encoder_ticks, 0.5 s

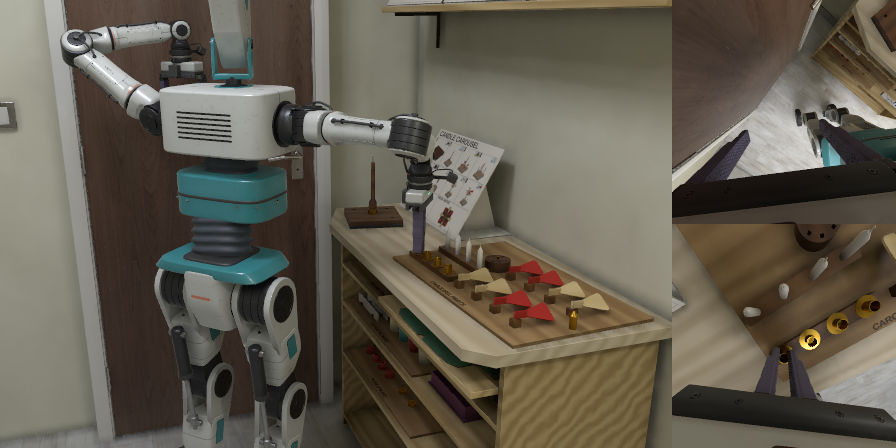R joints 83 111 -103 129 -101 73 102, 237 -464 890, 0 0 -100, -99 -13 0, 17. L joints 17 125 16 124 137 -96 37, 262 326 1198, 0 0 -100, 0 -100 0, 128. Torso joints 408. Base. Camera -1441 -1078 1492, 85 44 -29, 46 -89 -1
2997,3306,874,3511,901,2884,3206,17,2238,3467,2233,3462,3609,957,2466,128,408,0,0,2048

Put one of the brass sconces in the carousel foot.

3064,3249,976,3522,987,3029,3261,0,2236,3467,2232,3463,3607,959,2466,128,409,0,0,2048
